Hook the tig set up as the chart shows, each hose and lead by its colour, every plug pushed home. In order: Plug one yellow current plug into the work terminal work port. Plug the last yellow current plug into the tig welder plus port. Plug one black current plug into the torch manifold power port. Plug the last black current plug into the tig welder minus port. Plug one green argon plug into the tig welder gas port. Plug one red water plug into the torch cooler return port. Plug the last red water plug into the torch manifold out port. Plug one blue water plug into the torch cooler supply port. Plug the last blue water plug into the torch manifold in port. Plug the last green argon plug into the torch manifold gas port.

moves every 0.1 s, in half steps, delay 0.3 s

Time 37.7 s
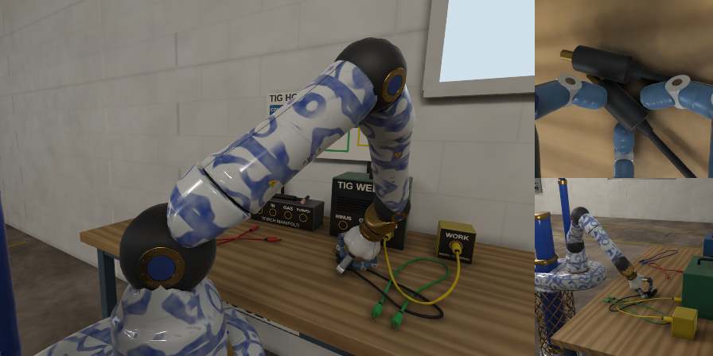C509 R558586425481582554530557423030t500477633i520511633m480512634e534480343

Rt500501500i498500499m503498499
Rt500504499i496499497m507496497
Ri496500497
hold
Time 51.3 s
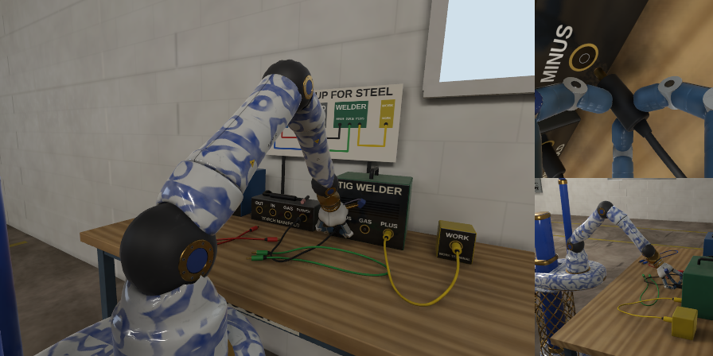C509 R561575468533573560464568437021t500481631i516508632m484508632e509478377

R501498503t500500501
R505498512i492499496m509500496
R508498515
R505498512
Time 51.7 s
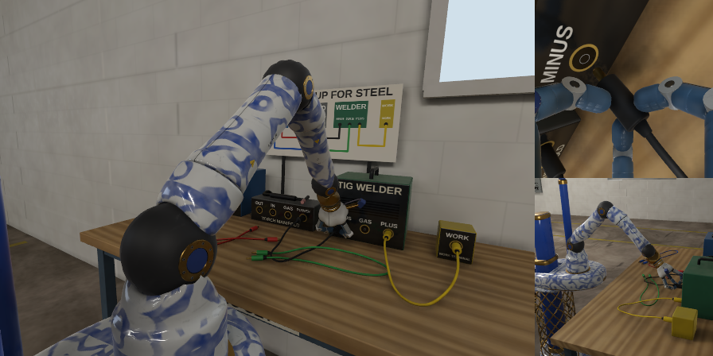C509 R562575468533573560464568437022t500480631i516508632m484508632e510478377

R506498510i491498495
R507500512m509499495
R506500514
R507500512501498498500
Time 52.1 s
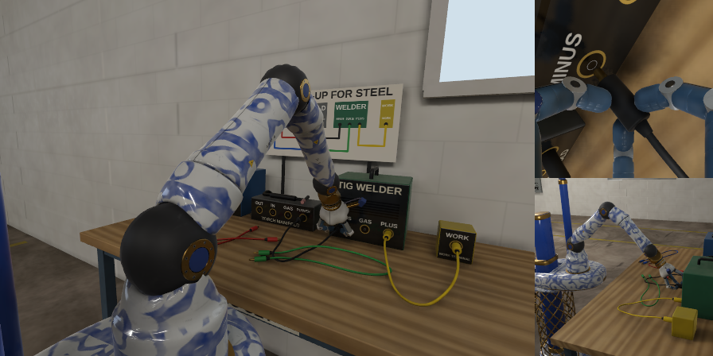C509 R563575471533573560464568437022t500480631i516509632m484509632e508479379

R507500508504498497500
hold
hold
hold
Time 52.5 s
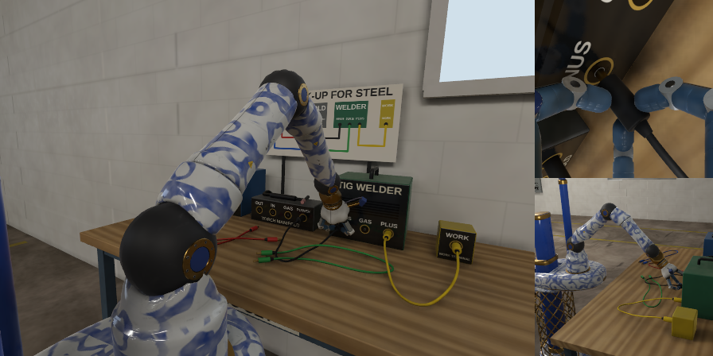C509 R564575474533572560465569437022t500480632i516509632m484509632e508481381

Rm509499496
hold
Ri492498496
R503502504503498499500t500506496i488494493m512493493
R505504507507496495500t500512492i481490486m519489485
